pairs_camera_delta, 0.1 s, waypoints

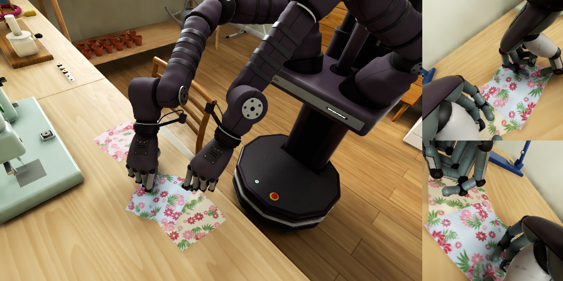R -163 114 674, -8 69 72, -2 72 -69, 10, tips 15 23 121, 16 62 123, 6 35 80, -9 32 70, -22 32 63. L -27 113 639, -11 66 74, 67 -50 55, 11, tips 16 -23 122, 16 -61 123, 7 -35 80, -9 -32 70, -22 -32 63. Camera 1335, 7 -69 -72

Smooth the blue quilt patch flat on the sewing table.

R: position x=-1 y=+4 z=+5 rotation rx=+0.0 ry=+0.2 rz=-0.1 grip=-1 thumb thumb_x=+0 thumb_y=+0 thumb_z=+0 index index_x=-1 index_y=+0 index_z=+0 middle middle_x=+0 middle_y=+0 middle_z=+0 ring ring_x=+0 ring_y=+0 ring_z=+0 little little_x=+0 little_y=+0 little_z=+0 | L: position x=+0 y=+0 z=+0 grip=-1 thumb thumb_x=+0 thumb_y=+0 thumb_z=+0 index index_x=-1 index_y=+0 index_z=+0 middle middle_x=+0 middle_y=+0 middle_z=+0 ring ring_x=+0 ring_y=+0 ring_z=+0 little little_x=+0 little_y=+0 little_z=+0
